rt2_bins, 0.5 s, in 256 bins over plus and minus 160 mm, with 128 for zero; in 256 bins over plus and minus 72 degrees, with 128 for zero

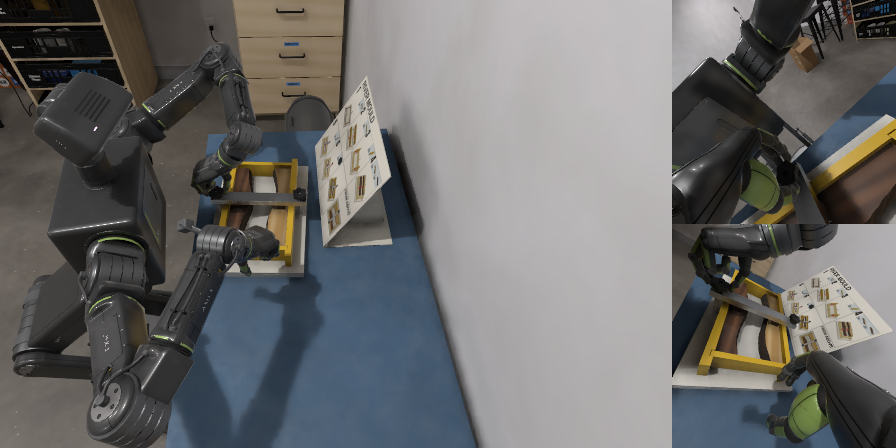R 320 -180 125, 0 0 -100, 65 76 0, 49, tips 15 15 125, 24 79 125, 7 79 125, -10 40 66, -21 39 59. L 243 81 111, 0 -1 -100, 96 -28 0, 29, tips 17 -25 124, 23 -70 125, 6 -69 125, -10 -43 56, -22 -42 51. Base. Camera 334 -766 946, 18 61 -77, 97 -24 4

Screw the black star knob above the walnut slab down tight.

0 128 128 128 128 128 128 126 128 128 128 128 128 128 128 128 128 128 128 128 128 128 128 128 127 129 128 128 29 217 127 128 127 128 128 128 128 128 128 128 128 128 128 128 128 128 128 128
